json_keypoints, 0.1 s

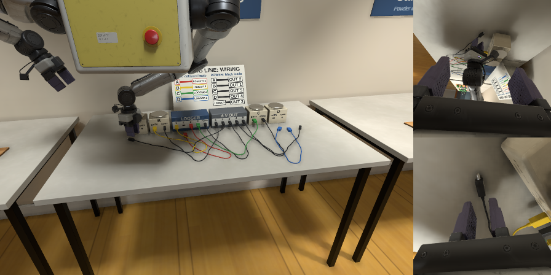R 257 156 791, 0 0 -100, 93 -38 0, 24. L 223 384 1029, 8 -46 -88, 99 17 0, 94. Base. Camera -706 -210 1270, 88 3 -47, 2 -100 -2
{"right": {"points": [256.4, 156.8, 911.3, 236.5, 164.6, 791.2, 277.0, 148.2, 791.4]}, "left": {"points": [212.9, 439.7, 1135.2, 278.9, 393.7, 1029.4, 166.6, 374.3, 1029.2]}, "base": [0.0, 0.0, 0.000]}

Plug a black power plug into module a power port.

{"right": {"points": [256.8, 157.7, 909.3, 237.0, 165.5, 789.2, 277.5, 149.1, 789.4]}, "left": {"points": [212.9, 439.7, 1135.2, 278.9, 393.8, 1029.5, 166.6, 374.4, 1029.2]}}
